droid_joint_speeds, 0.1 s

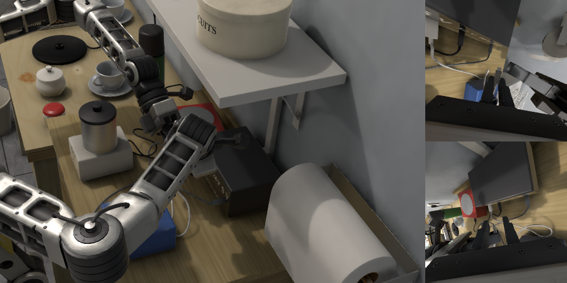R joints 100 59 -95 103 -71 56 -136, 500 -172 143, 28 54 -79, 1 -83 -56, 29. L joints 98 16 -103 92 -75 27 -106, 465 -145 126, 15 -77 -61, 0 -62 78, 11. Torso joints 429. Camera 130 -1008 954, 33 69 -64, 92 -38 6

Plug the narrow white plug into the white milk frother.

[0.18, 0.16, 0.06, 0.43, 0.21, 0.39, 0.03, 0.73, 0.77, 0.05, -0.36, 0.76, -0.16, 0.31, 0.85, 1.00, 0.005]
